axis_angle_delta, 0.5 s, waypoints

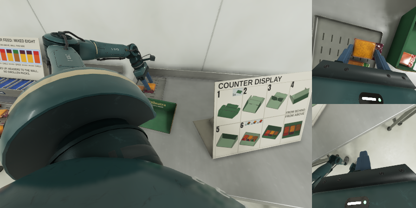R 433 -198 113, 30 22 -93, 58 -81 0, 0. L 353 603 72, 32 -28 -90, -66 -75 0, 63. Base. Head 59 44. Camera 72 70 491, 37 61 -70, 85 -52 0

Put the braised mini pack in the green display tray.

right position: 0.0 0.0 0.0; gripper: 0.1
left position: -3.6 -7.9 7.0; rotation: 0.01 -0.01 -1.00 2.9; gripper: 6.1
base: 0.0 0.0 0.0
